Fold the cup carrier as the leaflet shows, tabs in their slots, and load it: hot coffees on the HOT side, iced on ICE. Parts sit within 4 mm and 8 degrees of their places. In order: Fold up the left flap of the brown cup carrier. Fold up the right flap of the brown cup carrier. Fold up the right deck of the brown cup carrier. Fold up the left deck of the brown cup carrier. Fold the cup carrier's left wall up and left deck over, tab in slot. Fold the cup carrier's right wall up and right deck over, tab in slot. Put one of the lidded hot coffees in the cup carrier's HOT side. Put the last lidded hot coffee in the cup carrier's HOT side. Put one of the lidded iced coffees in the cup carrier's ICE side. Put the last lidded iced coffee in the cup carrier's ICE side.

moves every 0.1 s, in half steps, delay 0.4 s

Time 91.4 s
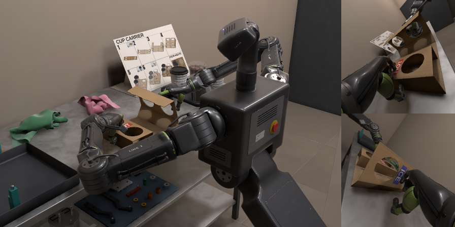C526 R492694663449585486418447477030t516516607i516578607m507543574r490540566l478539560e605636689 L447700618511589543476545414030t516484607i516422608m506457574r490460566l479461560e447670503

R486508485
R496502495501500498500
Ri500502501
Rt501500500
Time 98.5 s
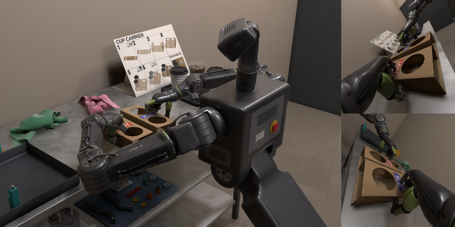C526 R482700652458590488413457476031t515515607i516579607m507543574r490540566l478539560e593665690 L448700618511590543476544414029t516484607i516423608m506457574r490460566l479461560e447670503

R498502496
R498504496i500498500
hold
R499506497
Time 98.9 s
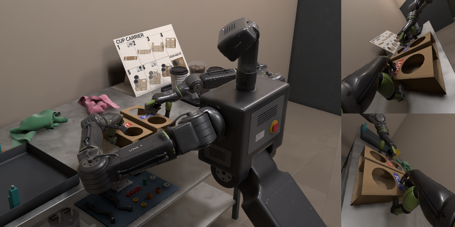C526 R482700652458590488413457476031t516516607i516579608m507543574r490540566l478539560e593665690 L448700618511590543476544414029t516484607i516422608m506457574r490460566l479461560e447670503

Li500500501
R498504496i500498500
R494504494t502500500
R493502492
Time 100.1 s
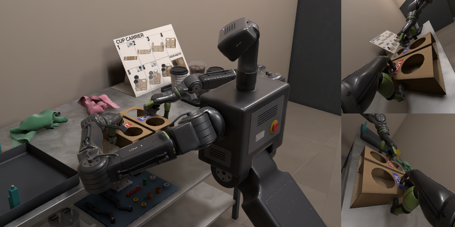C526 R480700651458590489413457476030t516516607i516576607m507543574r490540566l478539560e592665690 L447700618511590543476544413030t516484607i516422607m506457574r490460566l479461560e447670503

R496504495
R496508495
R496512495
R496514495
R496514495t503502499 Lt501500499i500500503
hold
R496508495
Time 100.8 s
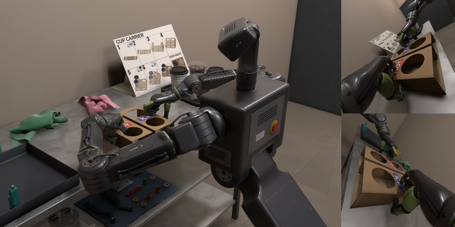C526 R480700651458590489413457476031t516515607i516578607m507543574r490540566l478539560e591666690 L447700618511590543476544413030t516484607i516422607m506457574r490460566l479461560e447670503

R496502495
R497494498
R500486500i500499502
R500486500
Li500500502
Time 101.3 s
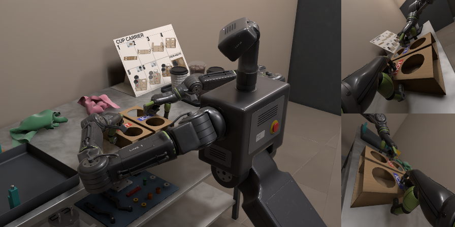C526 R480701651458590488414456476031t515516607i516579607m507543574r490540566l478539560e592666690 L447700618511590543476544413030t516484607i516422608m506457574r490460566l479461560e447670503

R499494497i500500499
hold
R500490500t501501499 L502506497t500501500
R512468516498506499500 L489482482
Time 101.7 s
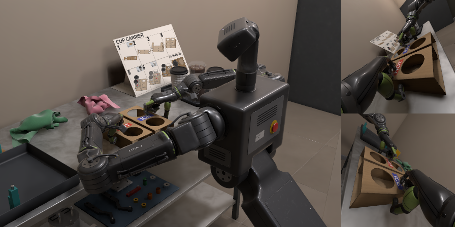C526 R480699651458590488413457476030t517516607i516578608m507543574r490540566l478539560e592665690 L447700618511590543476544414029t516484607i516422608m506457574r490460566l479461560e447670503

R522446538498514496500t500501499e529462505 L472458461497498501500i500501501
R528448567495528493500t499499500 L451446432496494502500i500501499
R530462592494542487500t498499500 L440452407495492501500i500500498
R529470600492550486500 L434458399495492501500
R528470602492552486500t499499500 L434460399495492501500
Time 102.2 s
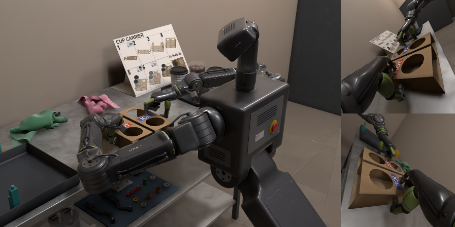C526 R481696652458590489413457477029t518517606i516578607m507543574r490540566l478539560e593664690 L446699616512590542476543413030t516484607i516422609m506457574r490460566l479461560e447669502

R529468605493552484500 L441464410495492501500
R529468605495550485500 L454470427496494500500
R529470605494550487500e497476501 L474482457
R526472606492550486500e489472503 L492494486497500501500
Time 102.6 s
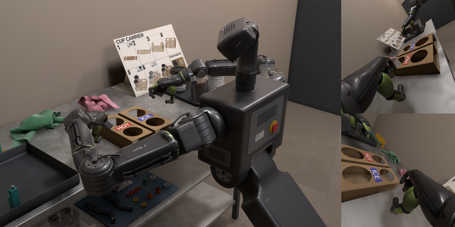C526 R487688671464593495407464505029t516517607i516578607m507543574r490540566l478539560e601657691 L434689598508592540480540411030t516484607i516422608m506457574r490460566l479461560e452661489

R525472605493550484500
R526470603493552484500 L503498502
R527468604495552485500
R527470604495550485500
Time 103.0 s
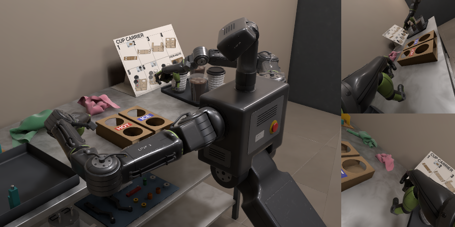C526 R494681694473596502413475543030t516516607i516578607m507543574r490540566l478539560e603653691 L423683582506592538484538409030t516484607i516422608m506457574r490460566l479461560e456655482

R527470604493550484500
R526472603492550486500
R523474592495544488500e439468494
R517478575497536489500e441468491 Le500496500
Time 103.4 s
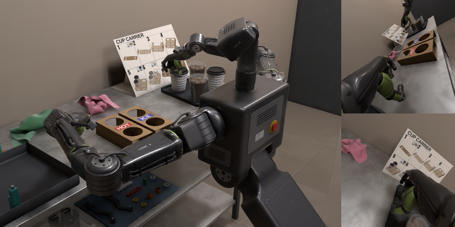C526 R500675718486599504434488575030t516516607i516578607m507543574r490540566l478539560e598648691 L423683582506593537484537409030t516484607i516422608m506457574r490460566l479461560e456656482

R511486541500520493500
R504494514
R502500501
hold
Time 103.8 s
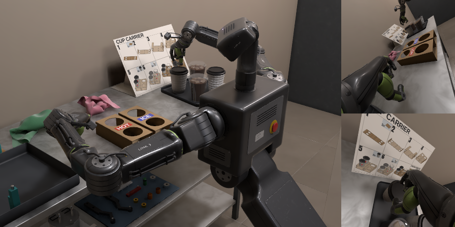C526 R505670740497600500465499594030t516516607i516578607m507543574r490540566l478539560e586642691 L423683582506593537484537409030t516484607i516422608m506457574r490460566l479461560e456656482

hold
Rt501496505i500507503m499501505r500500501
Rt501483512i500524507m498512524r499501515l501500505
Rt501467511i503541503m497546540r497524542l499508530
